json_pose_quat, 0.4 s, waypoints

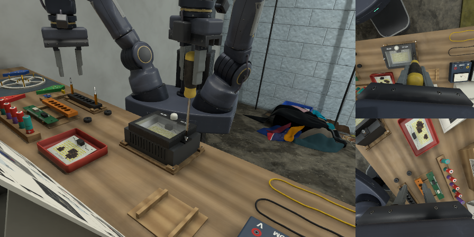R 425 -227 971, 0 0 -100, 72 -69 0, 39. L 482 153 1021, 0 0 -100, 51 86 0, 29. Base. Camera 978 285 1163, -86 -27 -43, -32 94 5
{"right": {"position": [0.425, -0.227, 0.971], "rotation": [0.000, -0.919, -0.393, 0.002], "gripper": 0.039}, "left": {"position": [0.482, 0.153, 1.021], "rotation": [0.001, -0.266, -0.964, 0.002], "gripper": 0.029}, "base": [0.000, 0.000, 0.000]}

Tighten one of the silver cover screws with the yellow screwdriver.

{"right": {"position": [0.425, -0.228, 0.971]}, "left": {"position": [0.483, 0.153, 1.012], "rotation": [-0.001, -0.181, -0.984, -0.002], "gripper": 0.000}}
